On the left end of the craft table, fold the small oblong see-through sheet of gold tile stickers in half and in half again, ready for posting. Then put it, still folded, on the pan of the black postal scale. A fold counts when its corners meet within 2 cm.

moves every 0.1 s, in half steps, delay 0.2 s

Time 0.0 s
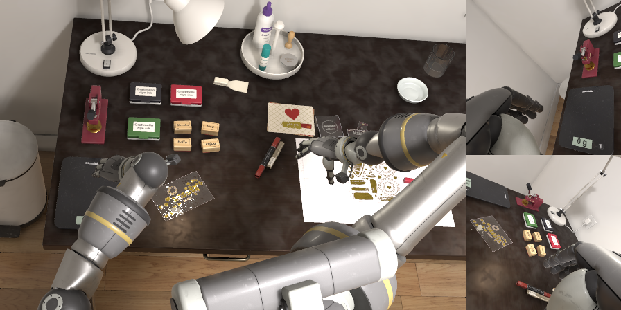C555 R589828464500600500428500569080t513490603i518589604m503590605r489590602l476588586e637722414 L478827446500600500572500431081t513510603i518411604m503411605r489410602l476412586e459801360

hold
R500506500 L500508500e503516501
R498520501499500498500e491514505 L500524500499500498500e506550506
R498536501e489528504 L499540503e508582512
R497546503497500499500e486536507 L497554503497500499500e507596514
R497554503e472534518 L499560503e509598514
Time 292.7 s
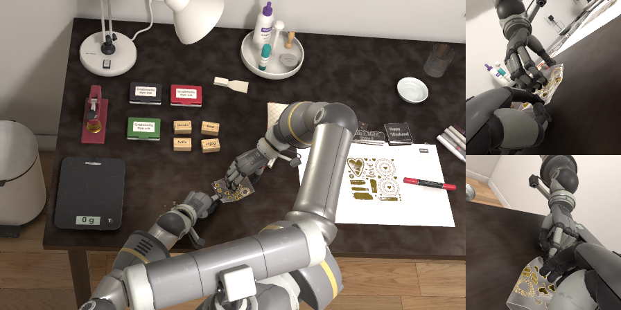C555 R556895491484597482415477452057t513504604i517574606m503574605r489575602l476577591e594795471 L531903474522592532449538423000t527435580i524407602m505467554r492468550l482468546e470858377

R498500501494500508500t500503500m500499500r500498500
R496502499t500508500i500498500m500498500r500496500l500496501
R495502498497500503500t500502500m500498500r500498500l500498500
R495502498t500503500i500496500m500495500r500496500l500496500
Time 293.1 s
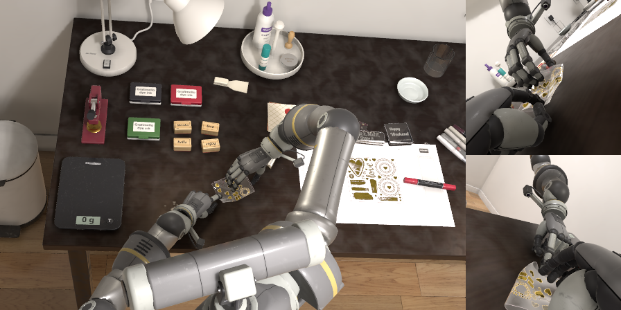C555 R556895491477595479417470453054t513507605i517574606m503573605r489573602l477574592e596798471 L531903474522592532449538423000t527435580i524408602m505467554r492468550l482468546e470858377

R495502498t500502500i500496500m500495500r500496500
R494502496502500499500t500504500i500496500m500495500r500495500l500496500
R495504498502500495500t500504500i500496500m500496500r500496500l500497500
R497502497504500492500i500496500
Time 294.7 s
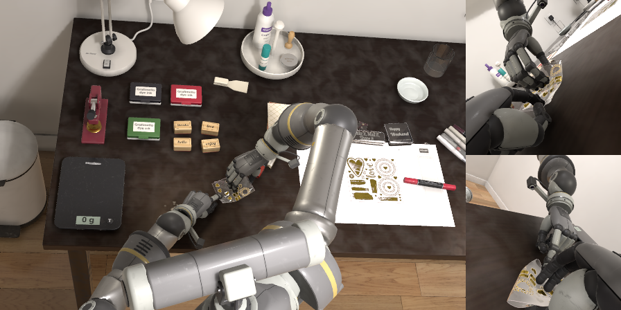C555 R555896490489598485414483451027t513521604i517561605m503560605r489558602l477560592e593793471 L531903474522592532449538423000t527435580i524408602m505467554r492468550l482468546e470858377

R501502502510500481500t501512497i500493498m500496499
R503502501509500484500i500495499r500497500l500498500e469476502
R503504501507500485500
R503504501507500485500i500498500m500497499r500497500l500498500
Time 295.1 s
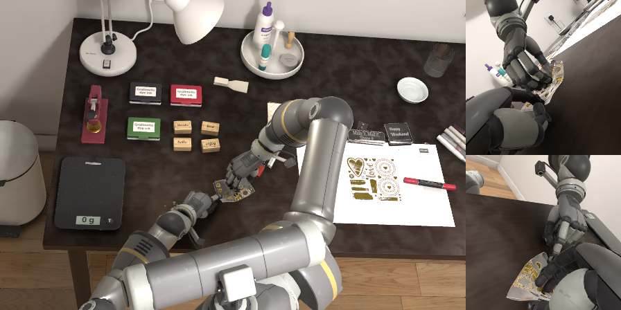C555 R556896490502600493413499451012t514531602i517554604m503558605r489555603l477556592e587787471 L531903474522592532449538423000t527435580i524408602m505467554r492468550l482468546e470858377

R503504503509500484500t500502500 Li499506503
R500504500511500483500i500498500m500496500
R496504499509500484500t500503500l500499500
R496504499505500490500i500498500r500498499l500499500
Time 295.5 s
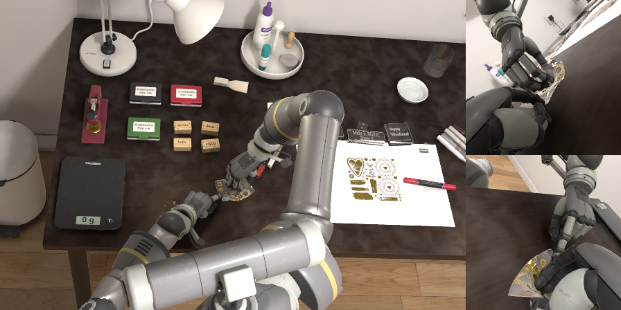C555 R556897491515599501414514451009t513532602i517553604m503556604r489553603l477554592e581783471 L531903474522592532449538423000t527435580i524407602m505467554r492468550l482468546e470858377

R497506499t500504499i500498500m500497500r500498500l500498500 Li499506502
Rt500505499i500498500m500497500r500498500l500498500
Rt500505498i500498500m500497500r500498500l500498500 Li499506501
Ri500498500m500497500r500498500
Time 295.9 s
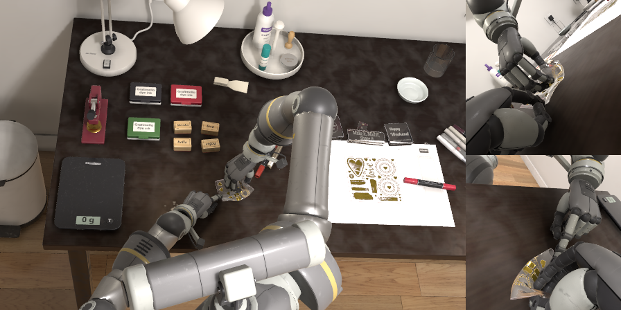C555 R555897490518598502414517451007t513533603i517551604m503554604r489551602l476552592e578781471 L531903474522592532449538423000t527435580i524407602m505467554r492468550l482468546e470858377

Rt500505498r500498500l500498500 Li499508502
hold
Ri500499500m500497500 Li500508502
Rt501505499
Rr500498500
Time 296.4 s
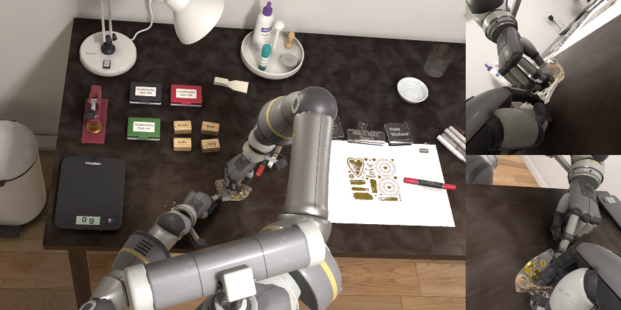C555 R555897490518598502415517451004t513534603i517549604m503552604r489550603l476550592e578781471 L531903474522592532449538423000t527435580i524408601m505467554r492468550l482468546e470858377

Rt501506498i500498499m500497500
R501502502t501508497i500497499m500496500r500497499l501499500
R501500502t501509497 Li500508503
R503498501i500497499m500496499
R502496499l500499500
R500496500i500495499m500496499r500498500
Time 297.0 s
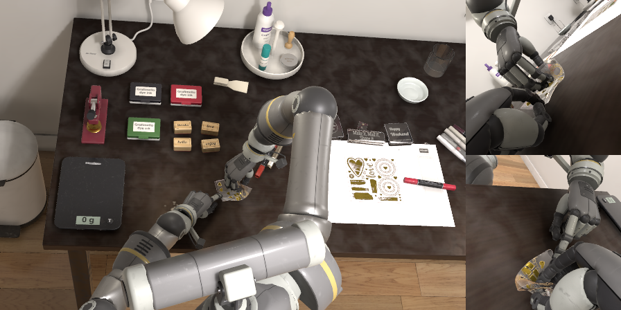C555 R555896490518598502415517451000t514538602i518549604m503551605r489548602l477549592e578780471 L531903474522592532449538423000t527435580i524408602m505467554r492468550l482468546e470859377

hold
Rt500506498l500499500
Rm500496499r500498500 Li499507502
Rt500507497i499494498l500499500
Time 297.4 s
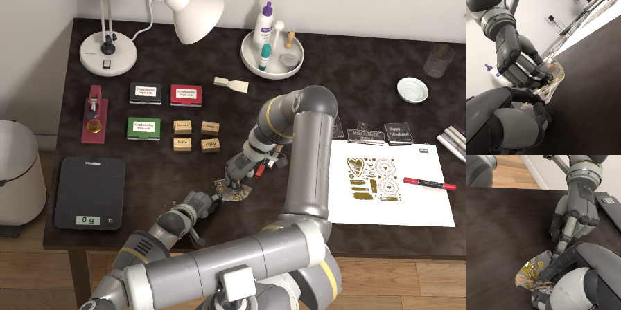C555 R555895490518598502414517451000t514538602i517549605m503550605r489546602l477547592e578780471 L531903474522592532449538423000t527435580i524408602m505467554r492468550l482468546e470858377

Rr500498500l500499500
Rt501508497r500498499l500499500
Ri500494498
hold
R500500500t500505498i500495498r501499500l500501500
R499502498t500497500i500499499m501500499r500502500l500504500
R499502498t499491502i500502500m501502500r500505500l500507500
R497502499t499489502i500503501m500503500r500506500l500505500
R497498497t499491502i500504501l500504500 Li500506502
R495492498499500498500t500496501
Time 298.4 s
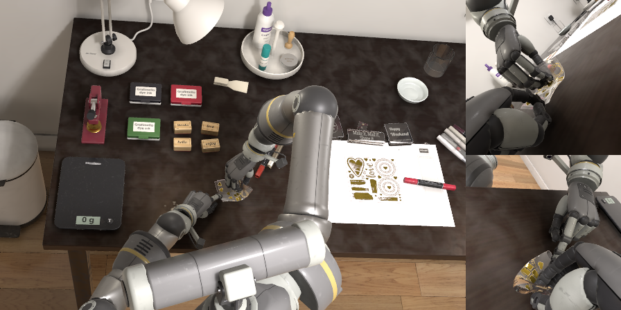C555 R555895490518598502414517451005t513532603i517549604m504550605r489550602l477552592e578780471 L531903474522592532449538423000t527435580i524409602m505467554r492468550l482468546e470858377

R496488499i500501500
R496488499
R497494499 Li499505502
R499498498
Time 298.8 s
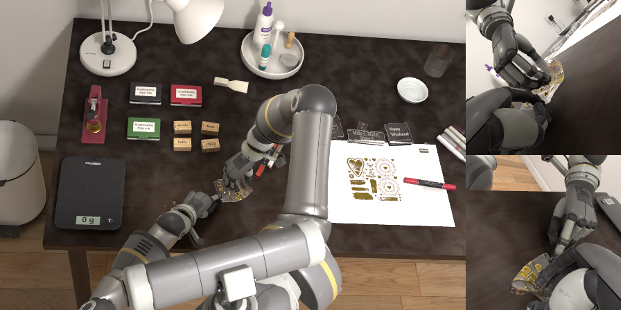C555 R554893490519598502415518451013t512526605i517552605m503552605r489553603l477554592e577778470 L531903474522592532449538423000t527435580i524408602m505467554r492468550l482468546e470858377

Rt500502500r500498500l500498500
Rt500505500i500496500m500496500r500495500l500495500
Rt500506500i500495500r500494500l500494500
Rt500505500i500495500m500495500r500494499l500494500
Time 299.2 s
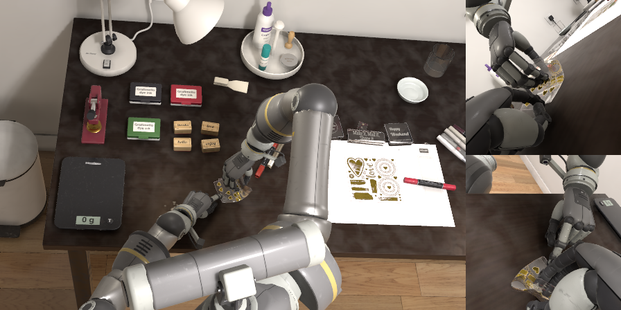C555 R554893489519598502415518451011t513528605i517552605m503552605r489551603l476552592e577777470 L531903474522592532449538423000t527435580i524408602m505467554r492468550l482468546e470858377

Rt500505500i500495500m500495500r500493499l500494500
Rt500505500i500495500m500495500r500494500l501494500
Rt500506500i500494500m500495500r500495500l501494500
Rt500507500i500493499m500495500r500495500
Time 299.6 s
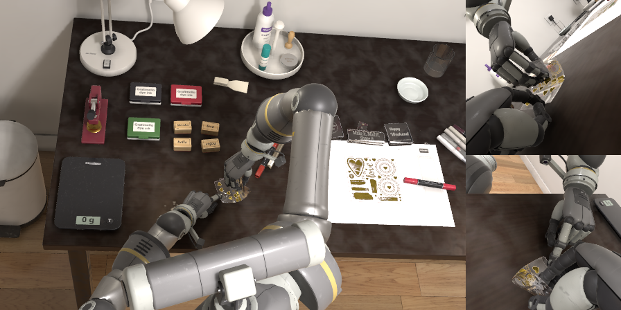C555 R554893489519598502415518451000t513534605i518546606m503546605r489543602l476544592e577777470 L531903474522592532449538423000t527435580i524408602m505467554r492468550l482468546e470858377

Rt500507499i500493498m500494500l500497499
Rt500506499i500496499m501497499 Li500505502
R501500502t501515495i499492497m501494497
Rt502521493i498489496m501493497
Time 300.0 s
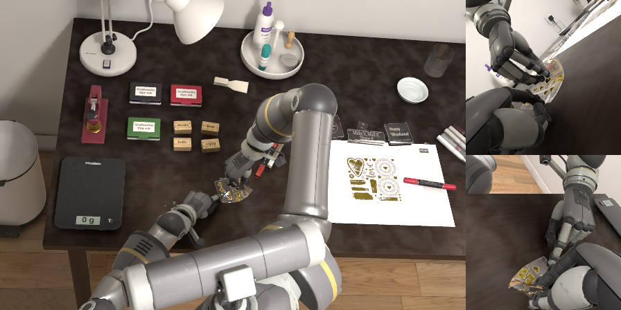C555 R554893489519598502415518451000t513533606i518544606m503543607r489540603l477540592e577777470 L531903474522592532449538423000t527435580i524408602m505467554r492468550l482468546e470858377

Rt502524491i498487494m501492496 Li499505502
Ri499486495
hold
hold
Rt502522492i495488495 Li499506501
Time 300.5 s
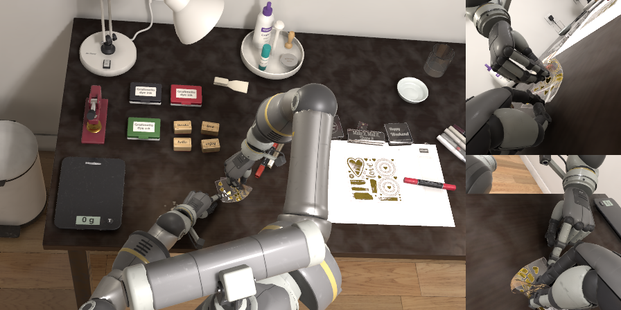C555 R554893489519598502415518451000t513535606i522543606m504544607r489539603l477540591e577777470 L531903474522592532449538423000t527435580i524407602m505467554r492468550l482468546e470858377

hold
hold
hold
Li499506502
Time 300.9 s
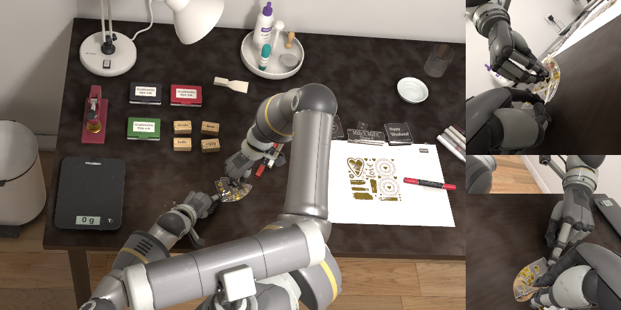C555 R554893489519598502415518451000t511535606i516545606m504544607r489539603l477540591e577777470 L531903474522592532449538423000t527435580i524408602m505467554r492468550l482468546e470858377

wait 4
Li499507503
hold
hold
R495502498
R490502495
R489502493
R489502493
R487504494
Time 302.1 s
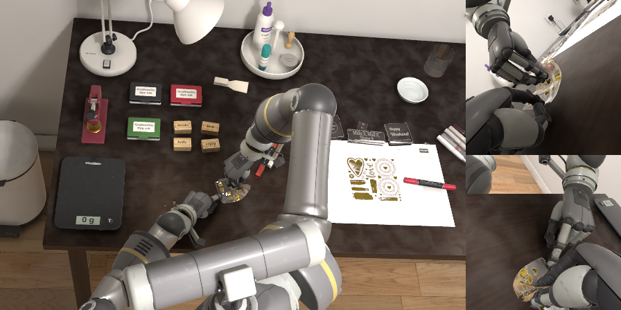C555 R552893488519598502415518451000t511535606i516545606m504544607r489539603l477540591e576777470 L531903474522592532449538423000t527435580i524408602m505467554r492468550l482468546e470858377

R490504495
R495504498
Li500505501
hold
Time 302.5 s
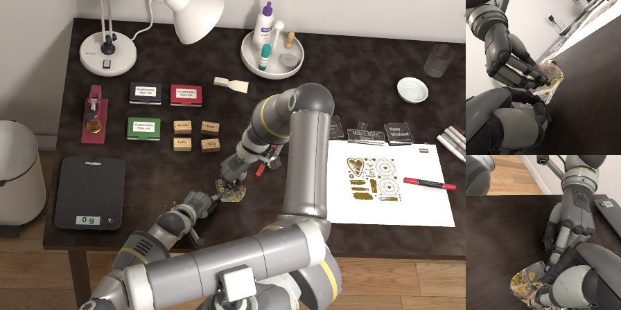C555 R550893487519598502415518451000t512535606i516544606m504543607r489538603l477540591e575777470 L531903474522592532449539423000t527435580i524408602m505467554r492468550l482468546e470858377

hold
hold
R500502500500504500500 L500500500
R500502500500508500500 L500494500
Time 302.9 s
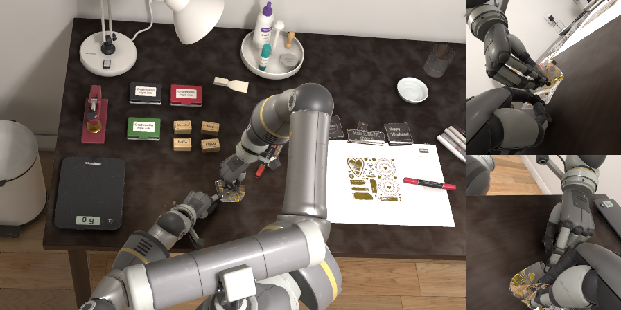C555 R550893487519598502414518451000t512535606i516544606m504543607r489538603l477540591e575777470 L531903474522592532449538423000t527435580i524409602m505467554r492468550l482468546e470858377

R500502500500512500500 L499490503
R500502500500514500500 L498488505i500501501
R500500500500514500500 L505492509i500498500
R501500502501512502500 L512498509i501496499
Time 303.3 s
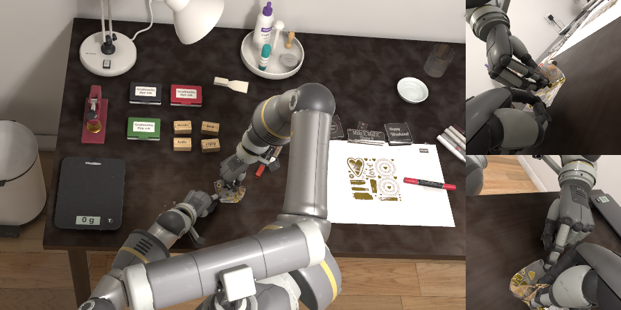C555 R550894487520598500411518458000t512535606i516544606m504543607r489538603l477540591e577777470 L531901474521593531449538423000t527435580i524413603m505467554r492468550l482468546e469858377

R501502502501512502500 L511506507i500496499
R500502500500510500500 L506512504i500497499
R500500500500508500500 L503514501
R500500500500508500500 L502512499
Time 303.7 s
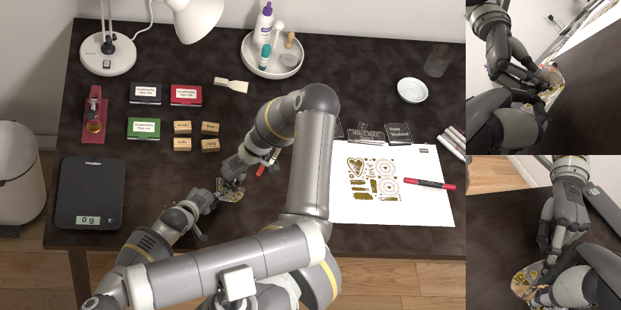C555 R550894487519598499407518467000t512535606i516544606m504543607r489538603l477540591e579777469 L533902476521593531449538423000t527435580i524408602m505467554r492468550l482468546e472858379

hold
R502502499 L500506500
R508502504 Li501502500
R515500505
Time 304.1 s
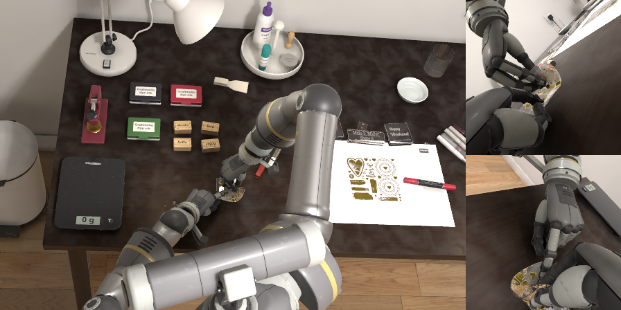C555 R550893487519598498406518470000t512535606i516544606m504543607r489538603l477540591e580777469 L533903476521592531449538423000t527435580i524406601m505467554r492468550l482468546e472858379

R517500507 Li501504501
R517502507
R517504505 Lt500500499i499505502
R515506505 L498502501
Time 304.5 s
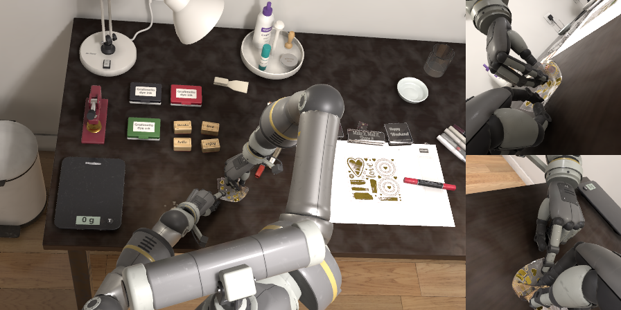C555 R554894489519598498406517470000t512535606i516544606m504544607r489538603l477540591e581777469 L533904476521593531449538423000t527435580i526405601m505467554r492468550l482468546e472858379

R508506504 Li498506502
R503506501 Li498506503
R497504499
R493502498 Lt500500501i499506503
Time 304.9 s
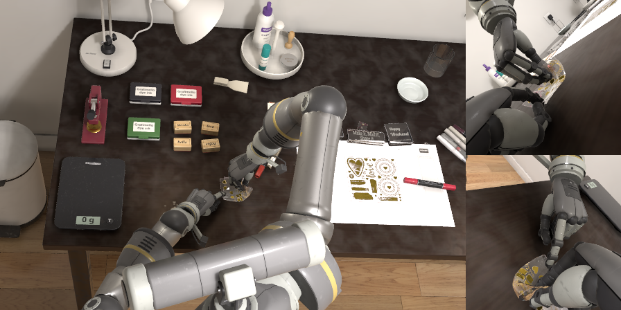C555 R555895489519598498406517470000t512535606i516544606m504544607r489538603l477540591e583778469 L533903476521593531449538423000t527435579i525406601m505467554r492468550l482468546e472858379

Li499506502
Li499505502
hold
hold
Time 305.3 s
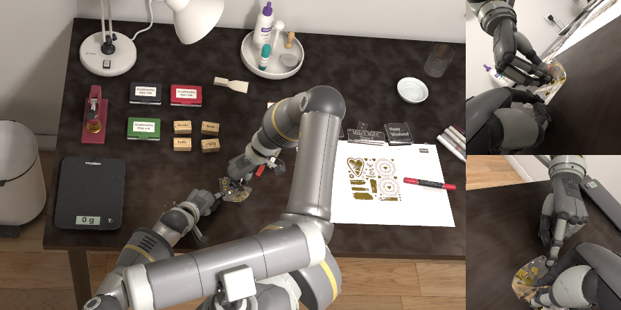C555 R555895489519598498406518470000t512535606i516544606m504543607r489538603l477540591e582778470 L533903476522592532449538423000t527435580i524407602m505467554r492468550l482468546e472858379

R498506501501500504500 Li499504501
R497510499503500509500
R500510500502500516500
R500510500495500521500 Li499505501
R503510501492500524500 Li499506502
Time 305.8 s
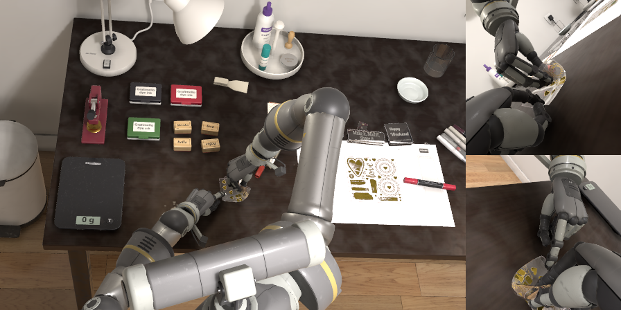C555 R554896489512599500405512470000t512535606i516544606m504544607r489538603l477540591e587780469 L533903476521592532449538423000t527435580i524407602m505467554r492468550l482468546e472858379

R503508501492500526500
R504508501492500526500
R503510501490500527500
R502512499492500524500t502516495i501491497m499495497r500502500l500503501 Li500505502
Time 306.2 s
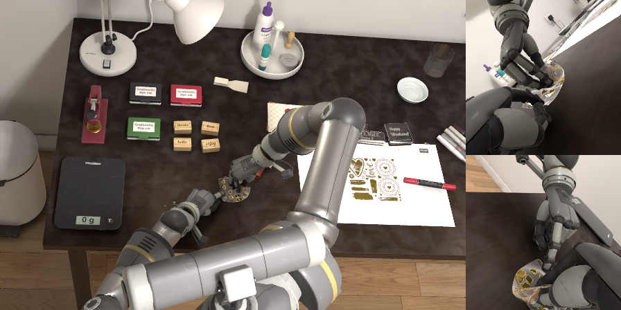C555 R554896489494600494405492470000t512535606i516544606m504543607r489538603l477540591e598788468 L533903476521592532449538423000t527435580i523408602m505467554r492468550l482468546e472858379

R499512498493502524500t501509497i501494498m499496498l500503500
R497512499491502522500t501500499i501501500m500501499r500507500l501505500
R497510499491500522500t501503498i500498499m501498498r500502500l500502500 Li501504501
R497510499492500524500t501501498i501503500m501501498r500504500l500504500
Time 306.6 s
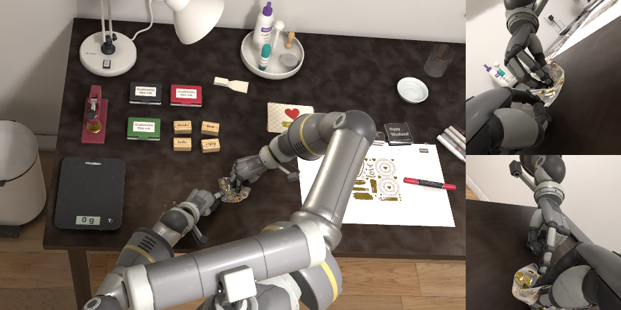C555 R553896488476596488408474471000t512534606i517543606m503543606r489541602l477543592e604796467 L533903476521592532449538423000t527435580i523409602m505467554r492468550l482468546e472858379

R499508498492500526500t501503498i501499499m500499498r501500500l500501500
R499506498491500529500t501500498i501504498m500503499r501504500l500504500 Li501504501
R499502498490500527500t501501499i500506500m500501500l500502500
R499500498493502522500t501497499i500510498m500505500r500507500l500505500
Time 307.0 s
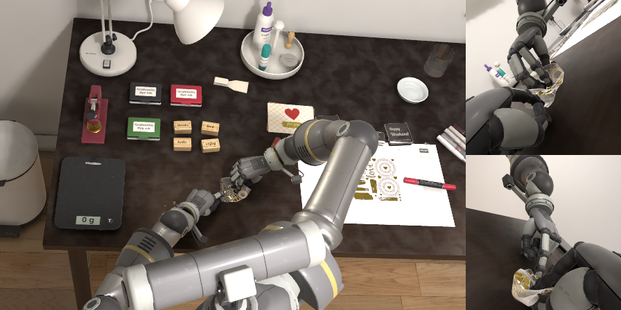C555 R552896488457588482416453473000t512533604i518544605m504545605r490545602l477547592e607804466 L533903476522592532449539423000t527435580i524409602m505467554r492468550l482468546e472858378

R497498497495502517500t502492499i500510499m500507500r500510500l500506500
R497500499497500510500t502488499i500508500m500511500r500512499l500508500
Rt502485500i500508501m500511501r500515499l500508500
Rt501485500r500512500l500509500
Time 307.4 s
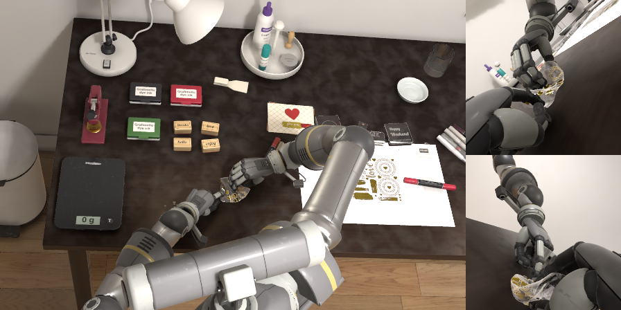C555 R552896488448583479421444475017t514525602i518555604m504554605r490556601l477554592e606808467 L533903476522592532449538423000t527435580i524409602m505467554r492468550l482468546e472858378

Rt500487501r499504501
Rt499488501r499498501l500504500
Rt499489502
R502504499t498489502r500498500
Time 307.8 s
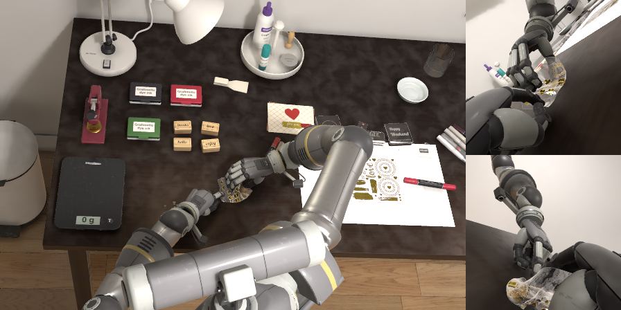C555 R551895488448583479421444475027t514520602i518559605m504560605r489562602l477562592e606808467 L533903476521592532449538423000t527435580i524409602m505467554r492468550l482468546e472858379

Rt498489503 Li501504502
hold
Rt497489503 Li501503502
hold
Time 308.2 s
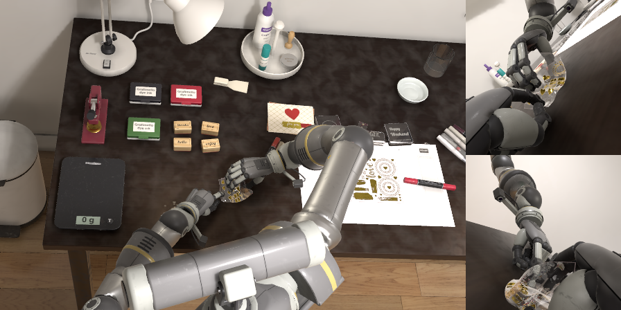C555 R551895488448583479421444475027t514519603i518560605m504560605r489561602l477562592e606807467 L533903476521592532449538423000t527435580i524409602m505467554r492468550l482468546e472858379

Li500502501
Rt497488501 Li500504501
R503508501501500497500t498495501m500499500r500498500l500498500
R504508501502500489500t499502500i499498500m500498500r500494500l500495500
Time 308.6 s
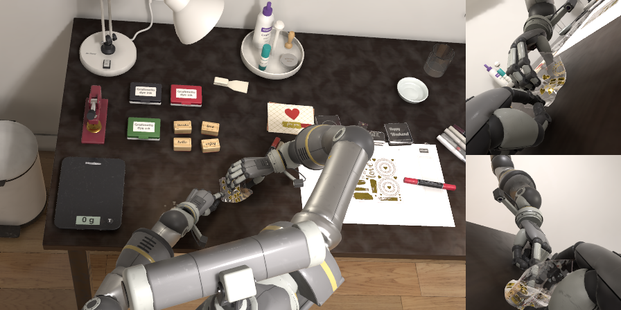C555 R552895488448583479421444475027t514520605i518560605m504560605r489561602l477562592e606807467 L533903476522592532449538423000t527435580i525408602m505467554r492468550l482468546e472858378

R507504502504500482500t499503499r500494500l500494500 Li500502501
R509500501505498479500m500498500r500495500l500495500 Li500503501
R509498501505498479500i500499500r500497500
R510498503506500481500t499499500r500501500l500501500 Li500503501
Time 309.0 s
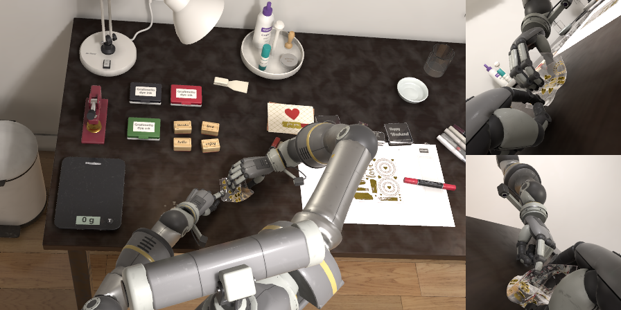C555 R554895488460590482414456473021t513524604i517558605m504558605r489554602l477556592e608804466 L533903476522592532449538423000t527435580i525407602m505467554r492468550l482468546e472858379

R508498504506500481500t499496501i500501500m500502500r500504500l500505500
R505500502504500482500t500495501i500502500r500506500l500506500 Li499504501
R505500502506500481500m500503500r500505500l500505500
R507502502506500481500t500497500i500503500m500503500r500504500l500504500
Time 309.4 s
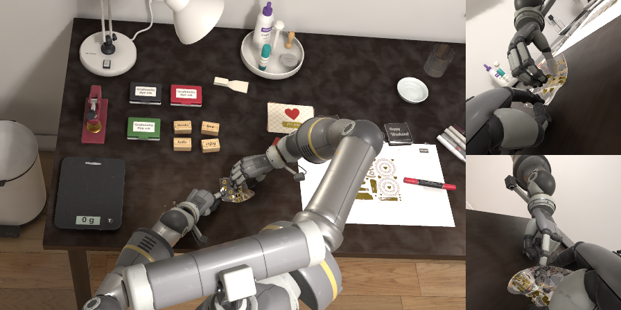C555 R555895489473595486409470472026t513520604i517559605m504559606r489559602l476560592e608798465 L533903476521592532449538423000t527435580i525407602m505467554r492468550l482468546e472858379

R507500502506500481500m500502500
R507500502505500479500
R507498502505500479500t500498500i500502500m500501500r500502500l500501500
R505500502507498478500t500498500l500501500 Li499504502
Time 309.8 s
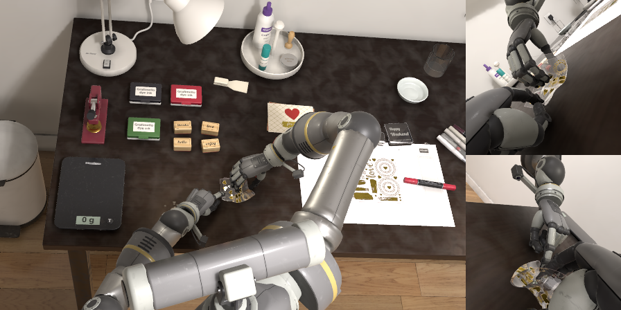C555 R558895489488599490405486471031t513518604i517561605m504562606r489562602l476563592e604791466 L533903476521592532449538423000t527435580i524407601m505467554r492468550l482468546e472858379

R505500502507498478500
R503500503507500478500 Li499505502
R504500501507500476500t500499500m500501499l501501500
R507502502509500471500
